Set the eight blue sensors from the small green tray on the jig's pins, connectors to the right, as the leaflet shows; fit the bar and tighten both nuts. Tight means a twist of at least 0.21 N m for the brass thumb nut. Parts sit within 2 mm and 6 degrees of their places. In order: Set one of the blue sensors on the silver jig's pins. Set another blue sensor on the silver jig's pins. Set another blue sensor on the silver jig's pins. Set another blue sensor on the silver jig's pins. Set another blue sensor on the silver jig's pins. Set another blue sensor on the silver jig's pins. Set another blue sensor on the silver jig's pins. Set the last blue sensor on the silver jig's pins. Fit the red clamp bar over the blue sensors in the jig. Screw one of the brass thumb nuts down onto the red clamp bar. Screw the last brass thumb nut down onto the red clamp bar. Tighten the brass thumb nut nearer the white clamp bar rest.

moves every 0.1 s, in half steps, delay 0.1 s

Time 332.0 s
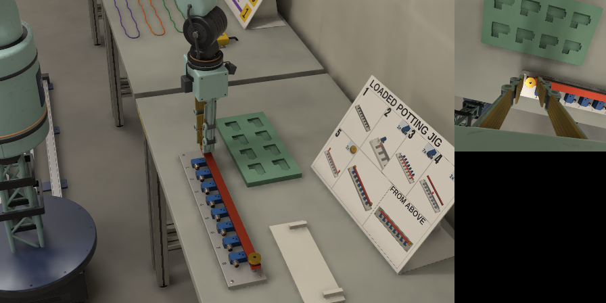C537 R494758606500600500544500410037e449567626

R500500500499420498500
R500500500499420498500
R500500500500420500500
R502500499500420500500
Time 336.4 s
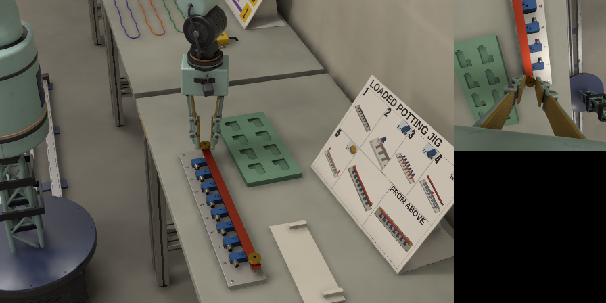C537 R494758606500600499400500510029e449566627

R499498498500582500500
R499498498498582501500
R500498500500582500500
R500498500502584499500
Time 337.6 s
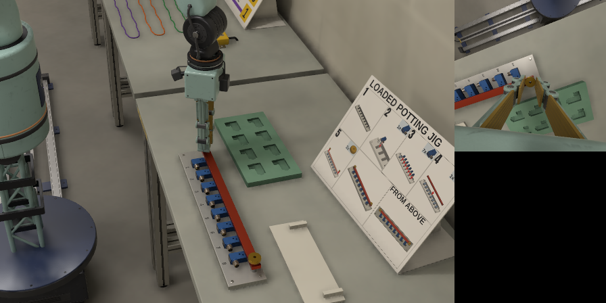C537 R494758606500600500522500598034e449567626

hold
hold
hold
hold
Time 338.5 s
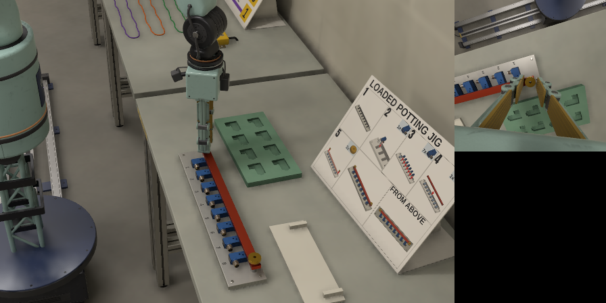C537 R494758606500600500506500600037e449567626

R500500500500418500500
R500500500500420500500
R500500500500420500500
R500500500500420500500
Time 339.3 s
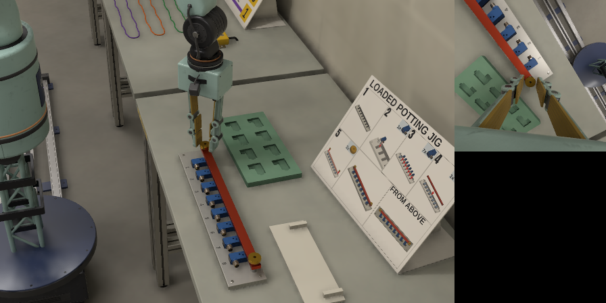C537 R494758606500600500408500540037e449567626

R500500500500418500500
R500500500500420500500
R500500500500420500500
R500500500500420500500
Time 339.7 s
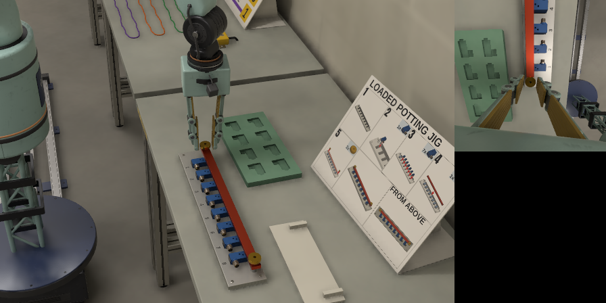C537 R494758606500600500402500481037e449567626

R500500500500420500500
R500500500500420500500
R500500500500420500500
R500500500500418500500
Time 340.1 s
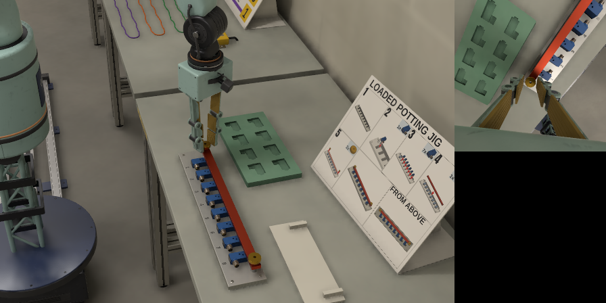C537 R494758606500600500431500428037e449567626

R500500500499418498500
R500500500500420500500
R500500500500420500500
R500500500500420500500
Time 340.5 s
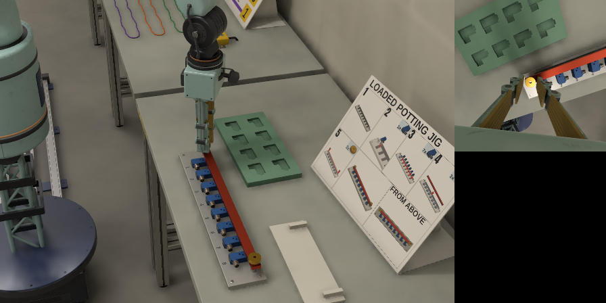C537 R494758606500600500484500401037e449566626

R499500498500420500500
R500500500500420500500
R500500500500418500500
R500500500499420498500
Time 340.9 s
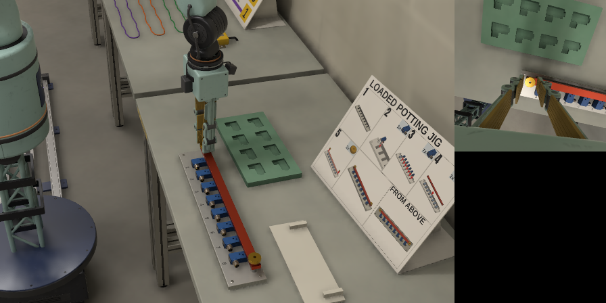C537 R494758606500600500551500414037e449567626

R500500500499420498500
R500500500500420500500
R500500500498420501500
R500500500500420500500
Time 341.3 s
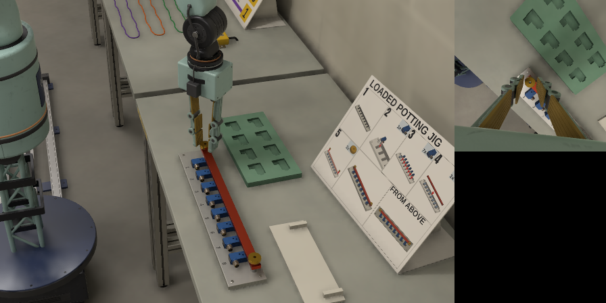C537 R494758606500600500587500451037e449567626

R500500500500418500500
R500500500500420500500
R500500500500420500500
R500500500500420500500
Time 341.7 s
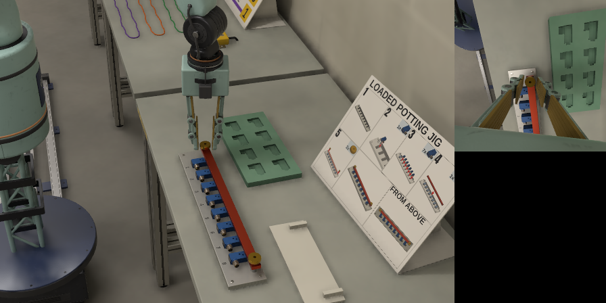C537 R494758606500600500600500510037e449567626

R500500500500420500500
R500500500500420500500
R500500500500420500488
R500500500500438500500
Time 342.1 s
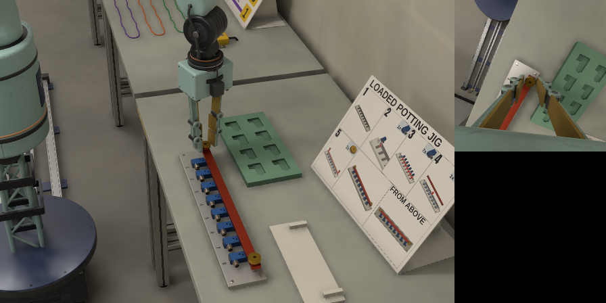C537 R494758606500600500576500565037e449567626

R500500500500466500500
R500500500
R500500500500504500500
R500500500500530500495
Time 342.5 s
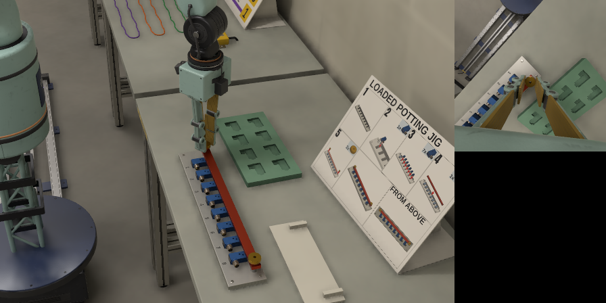C537 R494758606500600500560500580029e449567626

R500500500500560500500
R500500500500578500500
R500500500500582500500
R500500500500582500500
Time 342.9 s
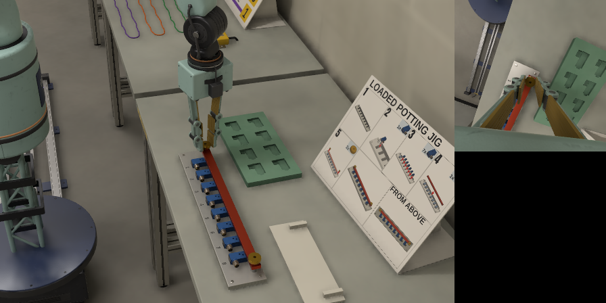C537 R494758606500600500592500539029e449567626

R500500500500582500500
R500500500500582500500
R500500500500582500500
R500500500500582500500
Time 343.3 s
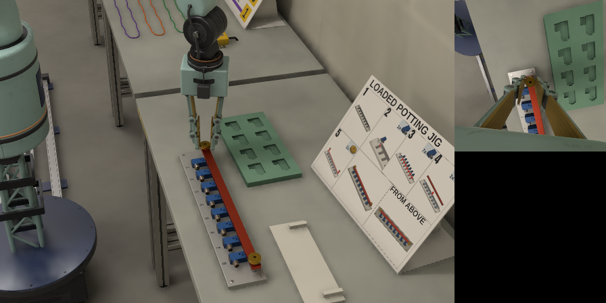C537 R494758606500600500599500486029e449567626

R500500500500582500500
R500500500500582500500
R500500500500582500500
R500500500500582500500
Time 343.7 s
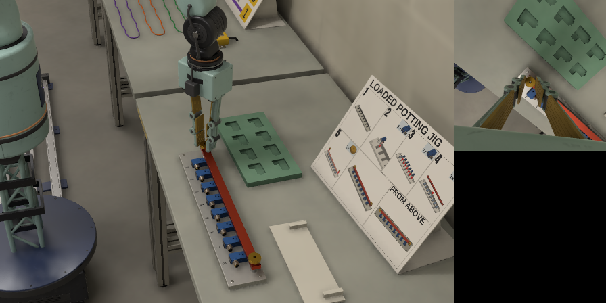C537 R494758606500600500567500426029e449567626

R500500500500582500500
R500500500500582500500
R500498500500582500500
R500498500500582500500
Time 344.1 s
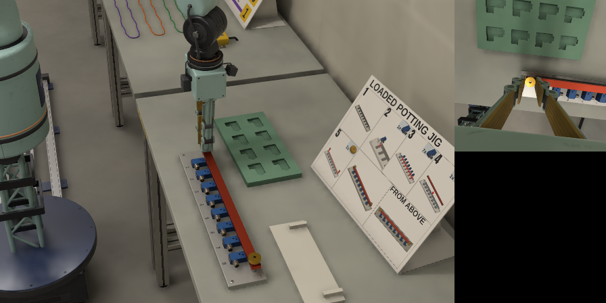C537 R494758606500600500519500402029e449567626

R500498500500582500500
R500498500500582500500
R500498500500582500500
R500498500500582500500
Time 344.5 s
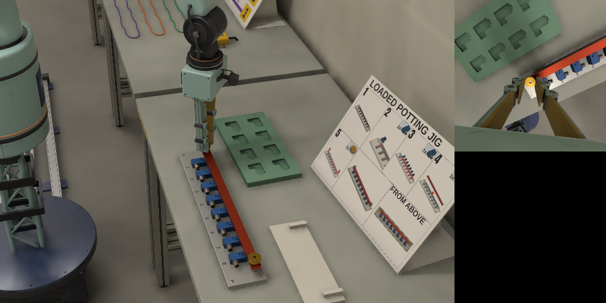C537 R494758606500600500452500412029e449567626

R500498500500584500500
R500498500500584500500
R500498500500582500500
R500498500500582500500
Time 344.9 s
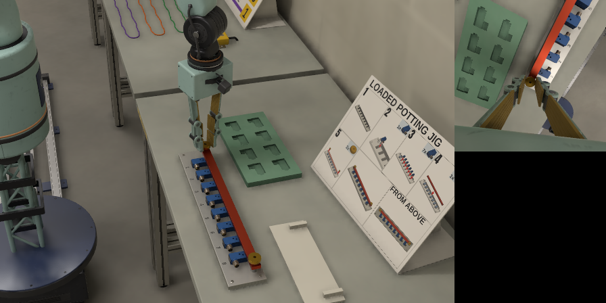C537 R494758606500600500413500451029e449567626

R500498500500582500500
R500498500500582500500
R500498500500582500500
R500498500500582500500
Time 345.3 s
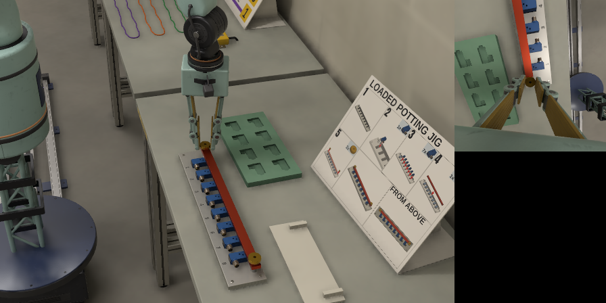C537 R494758606500600500401500510029e449567626

R500498500500582500500
R500498500500582500500
R500498500500582500500
R500498500500582500500
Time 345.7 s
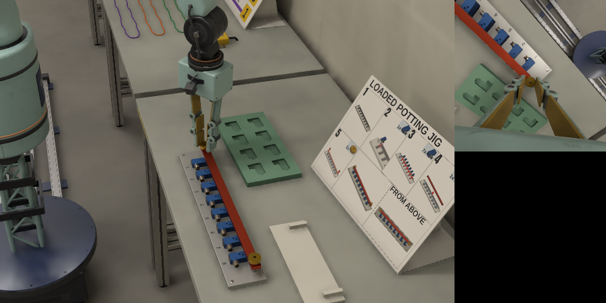C537 R494758606500600500425500566029e449567626

R500498500499582498500
R500498500499582498500
R500498500500582500500
R500498500500582500500
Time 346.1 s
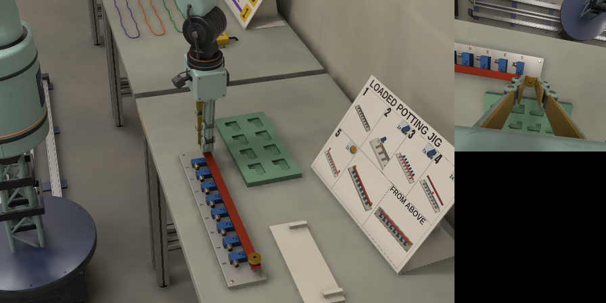C537 R494758606501600500477500597029e449567626

R500498500500574500514
R500498500502546499508
R500498500500520500500
R500500500500506500500
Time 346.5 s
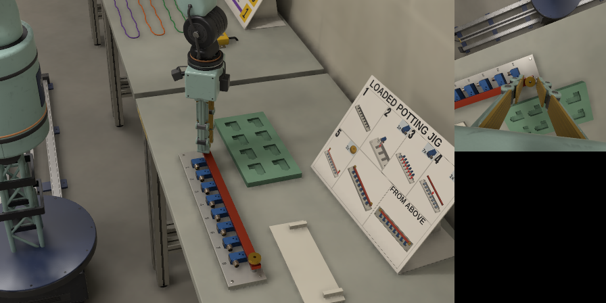C537 R494758606500600500521500598038e449567626

hold
hold
hold
hold
hold
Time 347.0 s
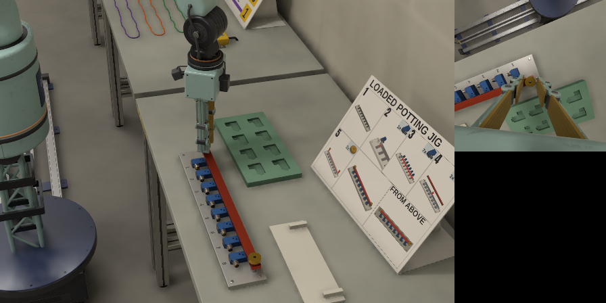C537 R494758606500600500522500597037e449567626

R500500500500466500500
R500500500500434500500
R500500500500420500500
R500500500500420500500
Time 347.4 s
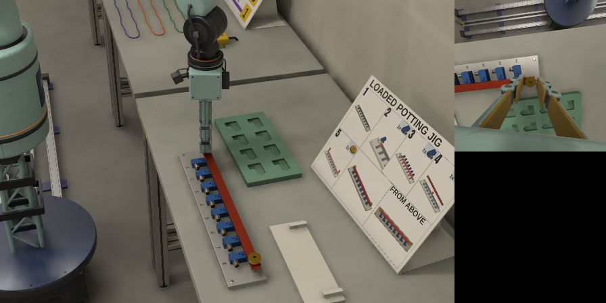C537 R494758606500600500491500600037e449567626

R500500500500420500500
R500500500500420500500
R500500500500420500500
R500500500500420500500
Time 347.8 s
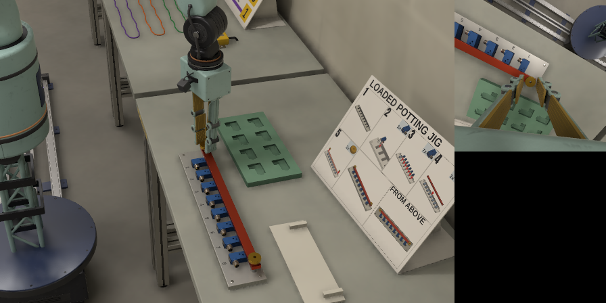C537 R494758606500600500436500577037e449567626

R500500500500420500500
R500500500500420500500
R500500500500420500500
R500500500500420500500
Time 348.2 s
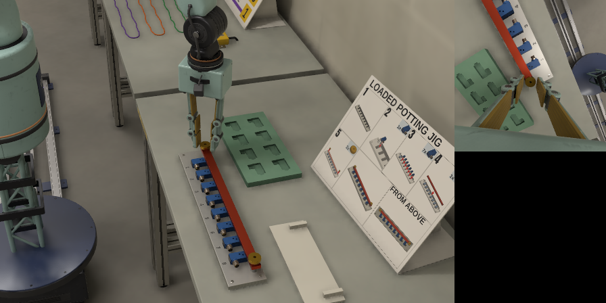C537 R494758606500600500404500527037e449567626

R500500500500420500500
R500498500500420500500
R500498500500420500500
R500500500500420500500
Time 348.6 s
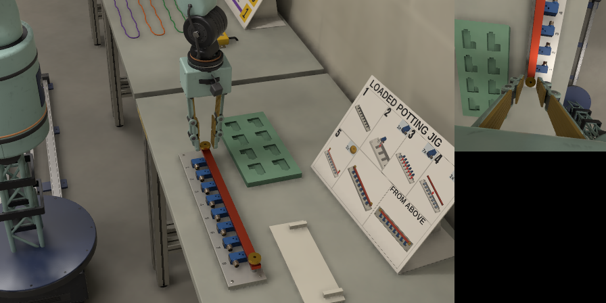C537 R494758606500600500406500467037e449567626

R500502500500422500500
R499500498500420500500
R499500498500420500500
R500500500500420500500
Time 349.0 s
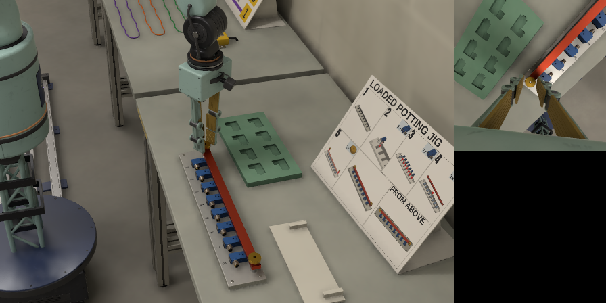C537 R494758605500600500447500415037e449566626

R501500502500420500500
R500500500500420500500
R500500500500420500500
R500500500500420500500
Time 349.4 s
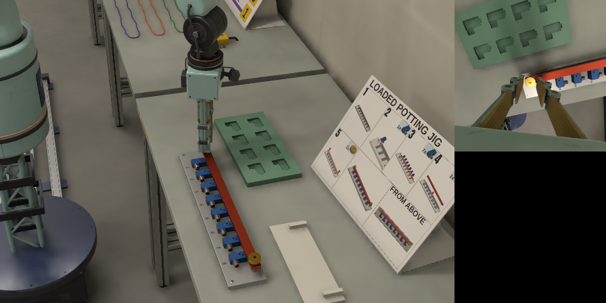C537 R494758606500600500497500400037e449567626

R500500500499420498500
R500500500499420498500
R500500500500422500478
R500500500500442500500
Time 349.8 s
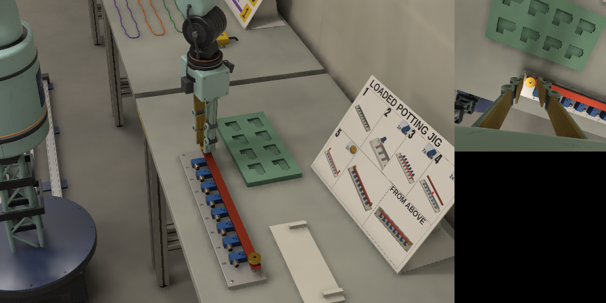C537 R494758606501600500560500420037e449566626

R500500500500470500500
hold
R500500500500506500500
R500500500500532500500
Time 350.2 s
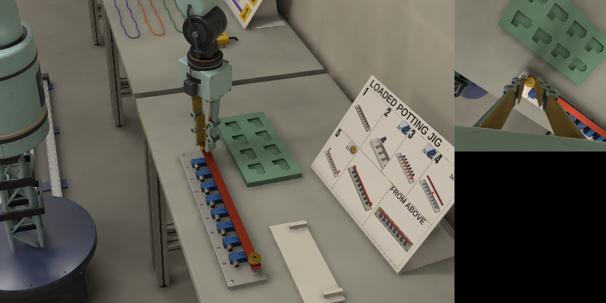C537 R494758606501600500570500429029e449566626

R500500500500562500500
R500500500500576500500
R500500500500580500500
R500500500500582500500
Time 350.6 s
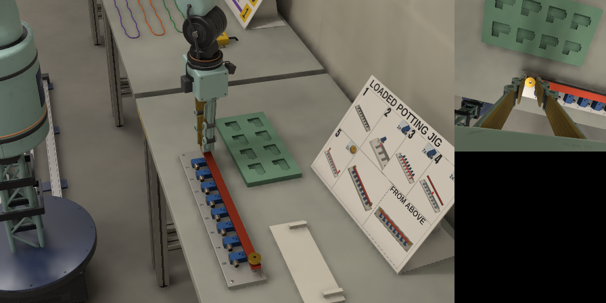C537 R494758606501600500531500405029e449566626

R500500500500582500500
R500500500500582500500
R500500500500580500500
R500500500500580500500
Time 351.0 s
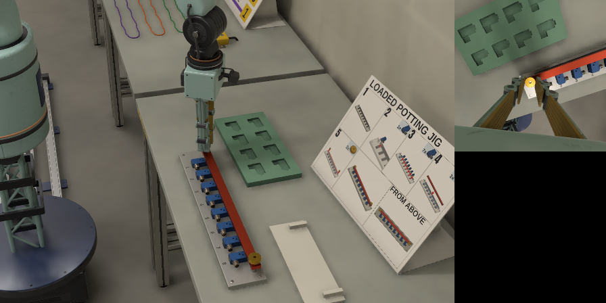C537 R494758606500600500464500407029e449566626

R500500500500580500500
R500500500500580500500
R500500500500582500500
R500500500502582499500
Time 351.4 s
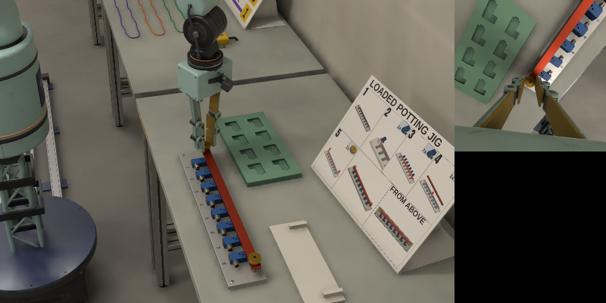C537 R494758606500600500421500438029e449566626

R500500500502580499500
R500500500500580500500
R500500500500582500500
R501500502502582499500
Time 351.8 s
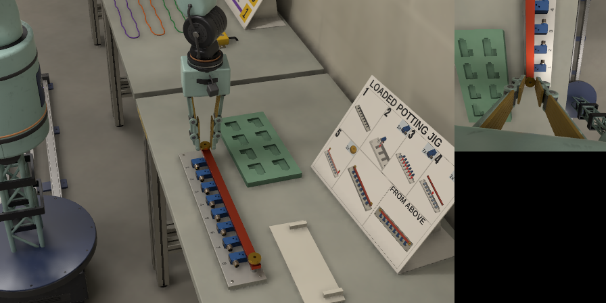C537 R494758605500600499400500494029e449567626

R501500502502582499500
R500500500500584500500
R500500500500582500500
R500500500500582500500
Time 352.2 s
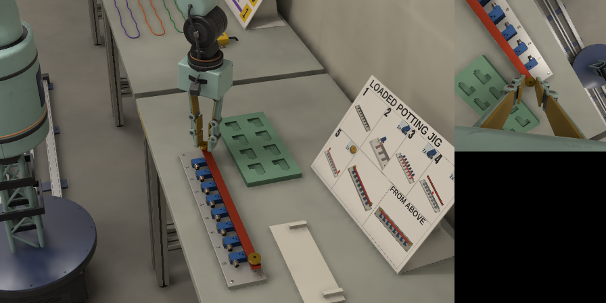C537 R494758606500600500415500552029e449567626

R500500500500582500500
R500500500500562500500
R500500500499534498500
hold
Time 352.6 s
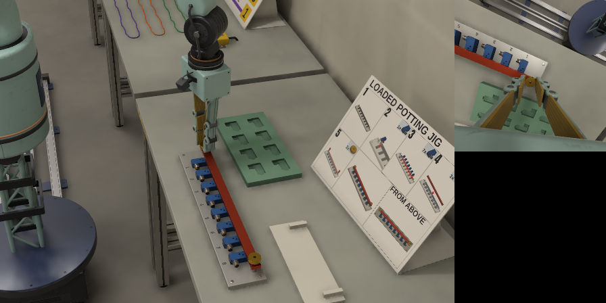C537 R494758606500600500450500587029e449567626

R500500500501504502500
hold
hold
R500498500501530497500
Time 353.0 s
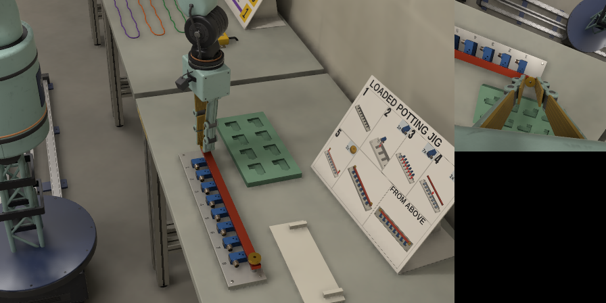C537 R494758606500600500453500588028e449567627

R500498500502554499500
R500500500500542500500
hold
R500500500500504500500
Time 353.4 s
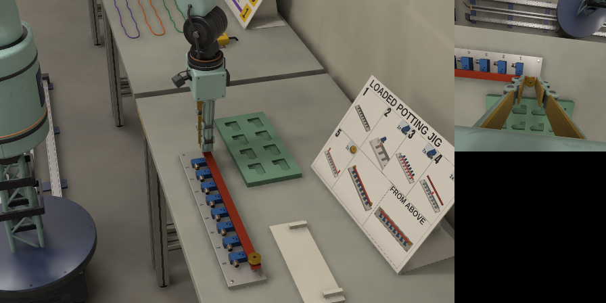C537 R494758606500600500476500597029e449567626

hold
hold
R500500500500500500515
R500500500500500500514
hold
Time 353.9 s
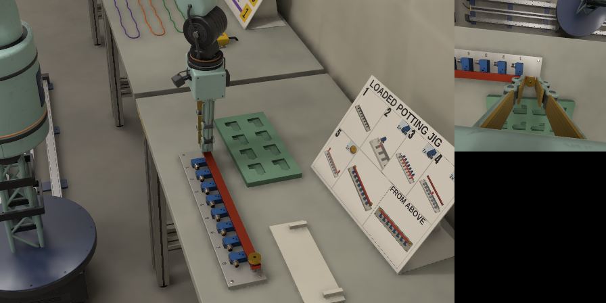C537 R494758606500600500477500597029e449567626

hold
hold
hold
hold
R500496500
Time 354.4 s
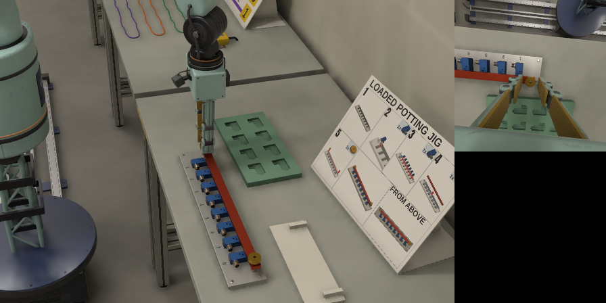C537 R494758606500600500477500597043e449567626

R500490500
R501478497500498500500
R502470492500494500500
R505472479500482500500
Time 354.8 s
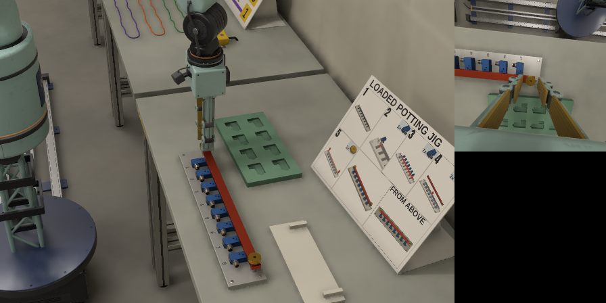C537 R494755605500600500476500597043e447565627

R512480463500466500500
R516492446500450500500
R519498432500438500500
R521502423500430500500
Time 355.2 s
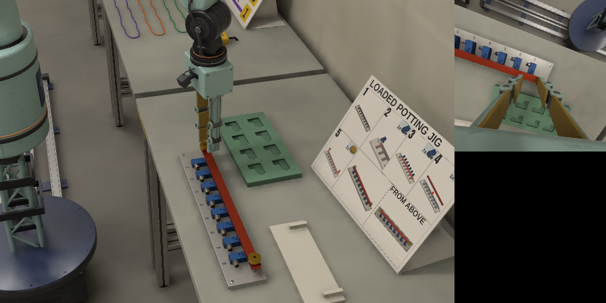C537 R497751594500600500443500583043e444565621

R521500421500428500500
R521500421497428499500
R523500419496426498500
R523502419496426498500
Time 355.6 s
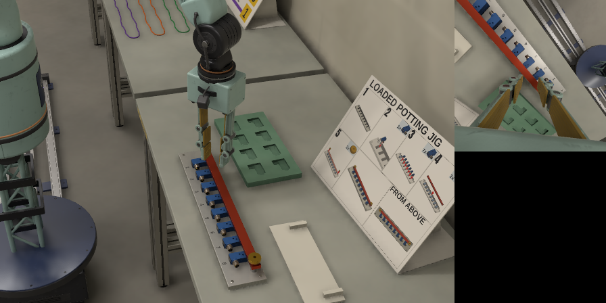C537 R501751579500600501412499547043e444569614

R522502418499426498500
R522500418499426498500
R521500421496428498500
R521502421496428498500
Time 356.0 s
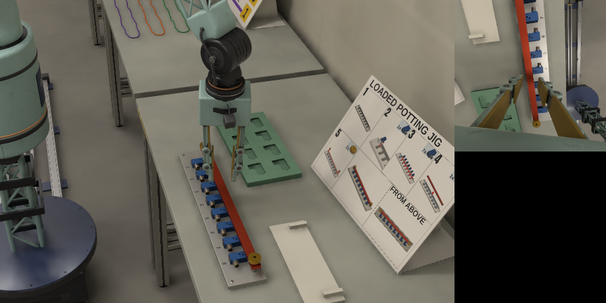C537 R506751562500600502400500493043e445575604

R523500419496426498500
R522502418496426498500
R522500422498428497500
R521502421498428497500
